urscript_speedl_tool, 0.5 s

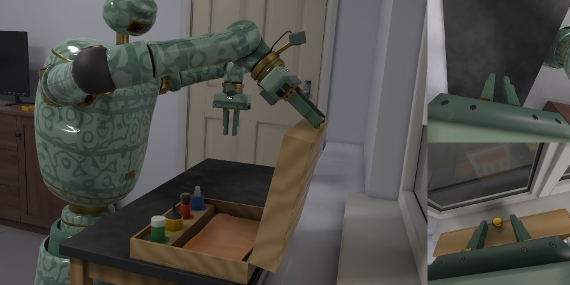R 205 97 781, 71 65 -26, -34 -1 -94, 50. L 63 212 1259, 0 100 -1, -94 0 35, 18. Base. Camera 394, 1 19 98, 100 -5 0

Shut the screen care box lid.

speedl(in_tool([0.000, 0.000, 0.005, 0.00, -0.01, 0.00]), a=5) # right
rq_move(214) # right
speedl(in_tool([0.000, 0.000, 0.000, 0.00, 0.00, 0.00]), a=5) # left
rq_move(213) # left
set_base([0.000, 0.000, 0.000])
